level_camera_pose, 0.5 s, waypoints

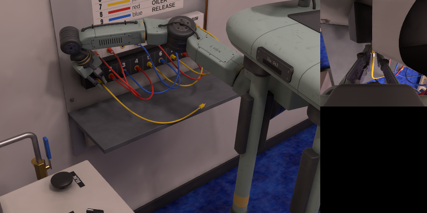R -228 704 1306, 27 86 43, 70 -48 53, 14. Base. Camera 1637, 0 53 85, 100 1 0
R443676577527586543570452553014 B500500500

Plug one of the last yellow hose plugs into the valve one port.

R441676579525586545570452553000
